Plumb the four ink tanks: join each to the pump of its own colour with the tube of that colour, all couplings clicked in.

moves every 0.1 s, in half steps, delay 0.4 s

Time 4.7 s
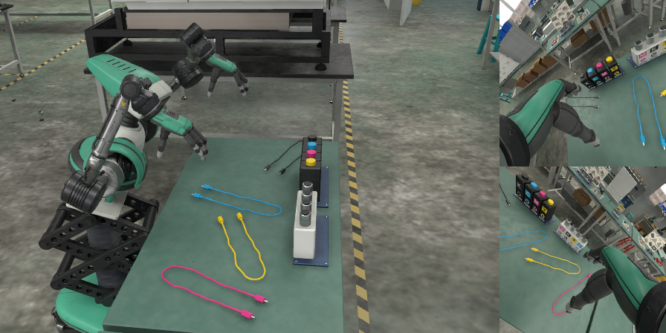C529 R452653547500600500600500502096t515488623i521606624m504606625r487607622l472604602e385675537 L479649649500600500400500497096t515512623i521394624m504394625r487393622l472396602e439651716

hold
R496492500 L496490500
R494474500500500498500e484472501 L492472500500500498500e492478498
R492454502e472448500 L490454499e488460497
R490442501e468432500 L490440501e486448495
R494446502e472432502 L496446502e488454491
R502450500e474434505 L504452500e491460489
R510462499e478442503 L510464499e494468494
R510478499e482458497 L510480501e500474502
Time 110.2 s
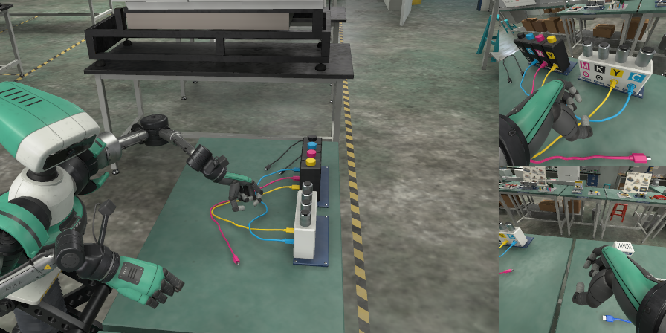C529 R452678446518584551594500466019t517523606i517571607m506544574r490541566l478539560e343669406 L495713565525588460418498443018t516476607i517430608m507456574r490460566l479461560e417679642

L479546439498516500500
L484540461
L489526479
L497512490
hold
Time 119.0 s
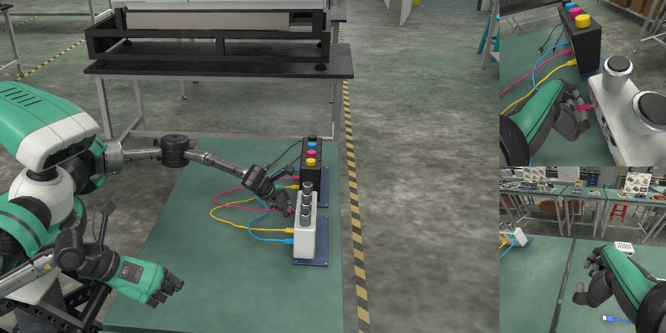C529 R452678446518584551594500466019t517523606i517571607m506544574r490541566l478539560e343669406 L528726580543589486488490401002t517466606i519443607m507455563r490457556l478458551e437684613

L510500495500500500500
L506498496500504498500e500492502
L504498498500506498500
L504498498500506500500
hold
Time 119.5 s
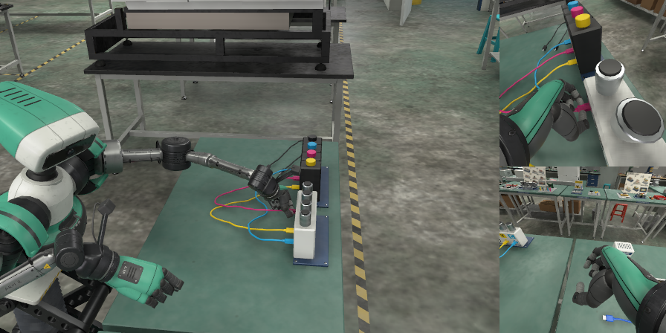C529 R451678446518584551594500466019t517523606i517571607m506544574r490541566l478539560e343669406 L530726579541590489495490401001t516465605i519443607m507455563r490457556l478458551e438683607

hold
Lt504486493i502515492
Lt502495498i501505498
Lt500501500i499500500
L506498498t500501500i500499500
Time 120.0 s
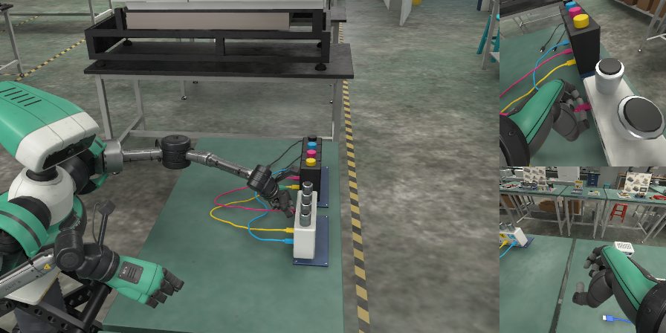C529 R451678446518584551594500466019t517523606i517571607m506544574r490541566l478539560e343669406 L529726579541590487492490401001t516465606i520443608m507455563r490457556l478458551e438683609

Lt500502500i500499500
Lt500503500i500499499
Lt500506500i499494499m500500502r500501501l500501501
Lt500509501i498488499m500501505r500501504l500500503
Li498490500m500502507l501502505
Lt501504500i499495500m500501507r500501507l501501503
Lm499500506l501502505
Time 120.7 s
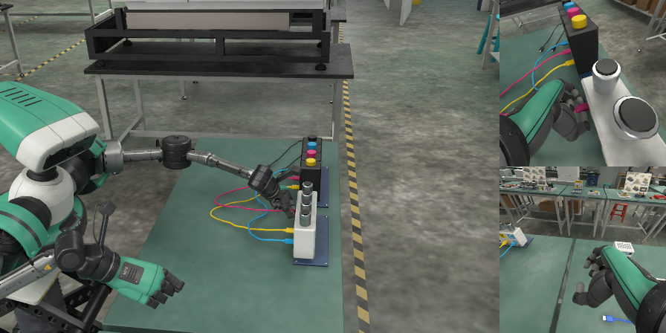C529 R452678446518584551594500466019t517523606i517571607m506544574r490541566l478539560e343669406 L530726579541590487491490401006t516469606i519439608m507455563r490457556l478458551e438682608

Li500501500r500501505
L498498500
L496494500l500500501
L496490502m500500501l500500501
L496478502
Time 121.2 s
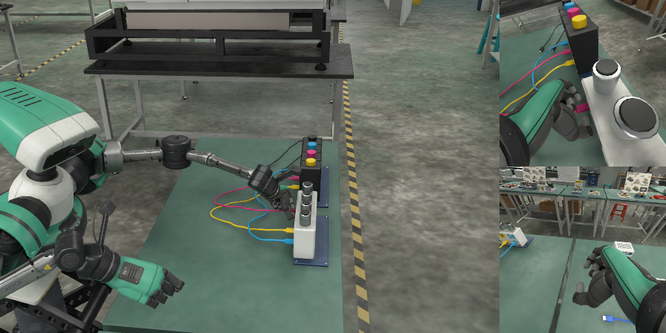C529 R452678446518584551594500466019t517523606i517571607m506544574r490541566l478539560e343669406 L530726579541590487492490401019t517477606i517429608m506457573r490459564l479461557e438682608

L494466502
L486456501
L476450503
L458442506
L441440509500502500500e483478547
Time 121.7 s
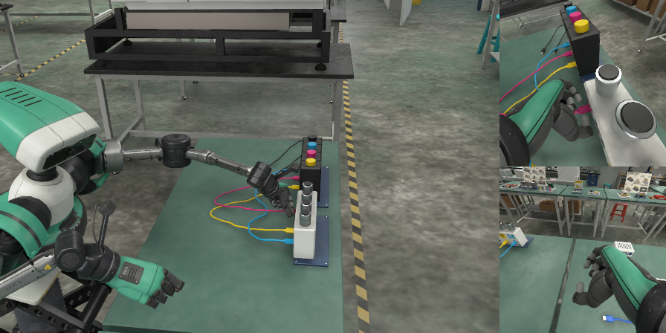C529 R452678446518584551594500466019t517523606i517571607m506544574r490541566l478539560e343669406 L529723579542590487492490401018t517477606i517430608m506456574r490460566l479461560e438682609

L439444511500514500500e475478561
L445450513502528498500
L449454515502534498500
L449458515502536498500
L451460513500536496500
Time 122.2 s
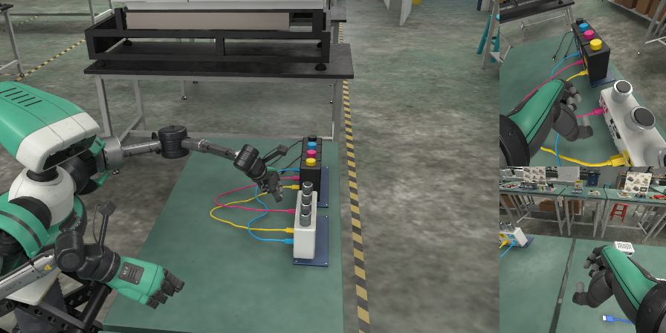C529 R452679446518584551594500466019t517523606i517571607m506544574r490541566l478539560e343669406 L520709580542590486490490401018t517477606i517430608m506456574r490460566l479461560e435677617

L451462511500538496500
L451462511500538496500
L451466513500536496500
L455468514500536496500
L457470512500536496500
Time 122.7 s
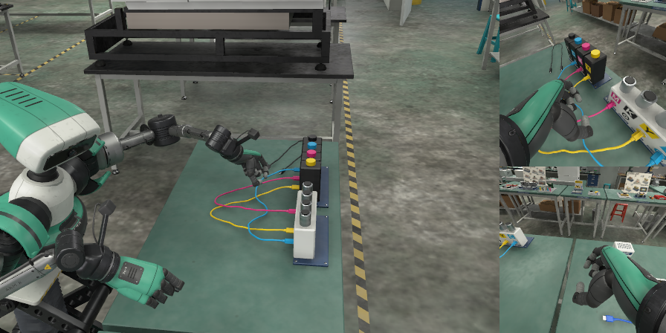C529 R452678446518584551594500466019t517523606i517571607m506544574r490541566l478539560e343669406 L506697583539589475460492409018t517477606i517430608m506456574r490460566l479461560e425675634

L457472512500536498500
L459476512498536498500
L461478514498538496500
L461480514498538496500
L463480514498536496500
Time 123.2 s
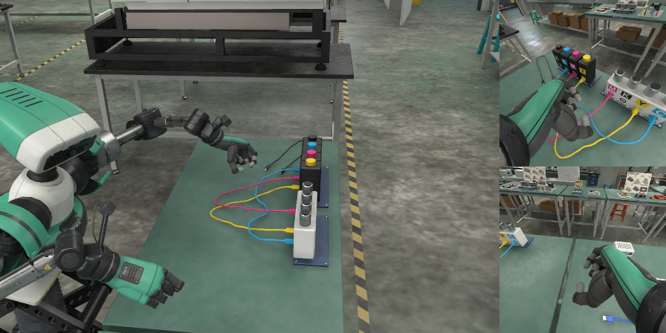C529 R452678446518584551594500466019t517523606i517571607m506544574r490541566l478539560e343669406 L494689586533587464432495427018t517477606i517430608m506456574r490460566l479461560e411674647

L465482512498536498500
L467486510498536498500
L469486510496536496500
L469486510496536496500
L471486510496536498500
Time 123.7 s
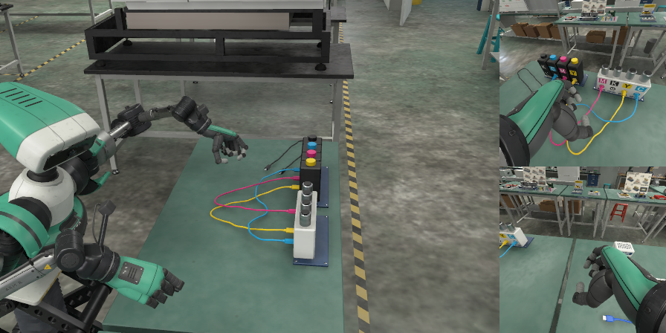C529 R452678446518584551594500466019t517523606i517571607m506544574r490541566l478539560e343669406 L483683589522586454412497453018t517477606i517430608m506456574r490460566l479461560e396674655

L478490507496532498500
L484492505496526498500
L490496501
L496498500500504500500
hold
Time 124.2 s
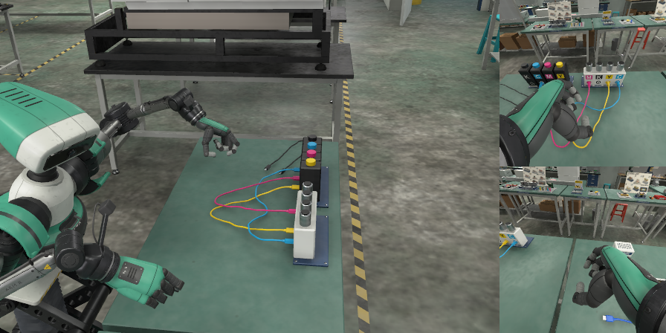C529 R452678446518584551594500466019t517523606i517571607m506544574r490541566l478539560e343669406 L475680591508584447401499484018t517477606i517430608m506456574r490460566l479461560e384674659

hold
B500502500
B500509500
B500519499
B500529499
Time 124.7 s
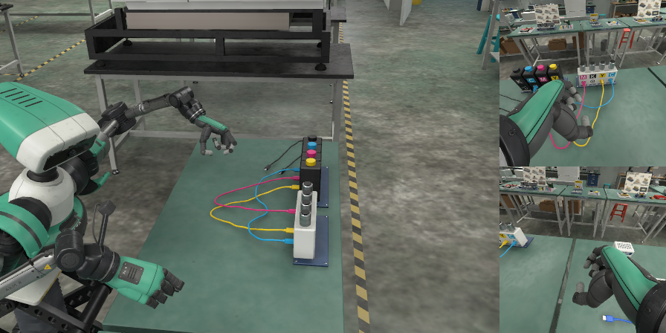C529 R452678446518584551594500466019t517523606i517571607m506544574r490541566l478539560e343669406 L473679591504584446400500493018t517477606i517430608m506456574r490460566l479461560e382673660

B500538499
B500547499
L500500504 B500553499
B500558499
B500561498
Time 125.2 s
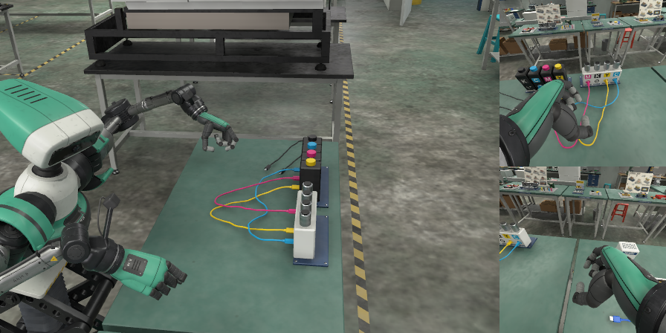C529 R453679455519584552594500466019t517523606i517571607m506544574r490541566l478539560e344669413 L474679599504584446400500493018t517477606i517430608m506456574r490460566l479461560e383673667

B500562498
B500562499
B500560499
B500556498
B500549499
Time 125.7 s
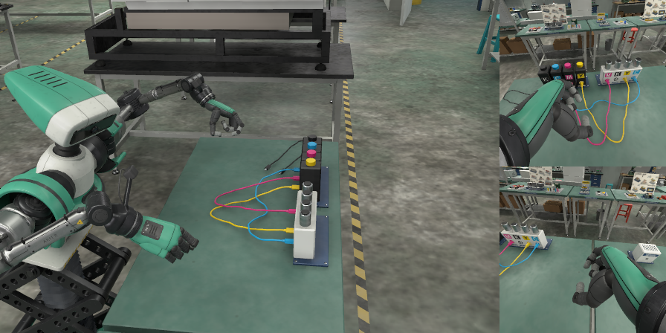C529 R456678483519584551594500465019t517523606i517571607m506544574r490541566l478539560e347669441 L479679628504584446400500493018t517477606i517430608m506456574r490460566l479461560e387673694

B500542499
B500534499
B500524499
B500514500
hold
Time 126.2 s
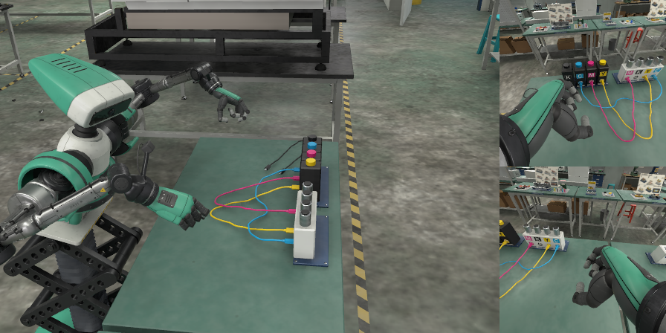C529 R460678512519584551594500465019t517523606i517571607m506544574r490541566l478539560e351669470 L483679657503584446400500494018t517477606i517430608m506456574r490460566l479461560e392673724

hold
hold
hold
hold
hold
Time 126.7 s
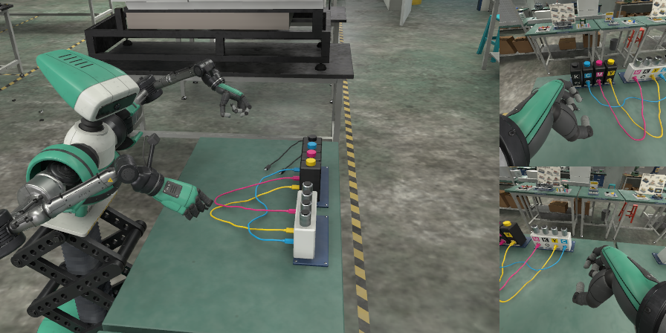C529 R461678520519584551593500464019t517523606i517571607m506544574r490541566l478539560e353669481 L485679665503584446400500494018t517477606i517430608m506456574r490460566l479461560e394673735

hold
hold
L522508499500510500500
L546520499502520500500
L570536496502528500500
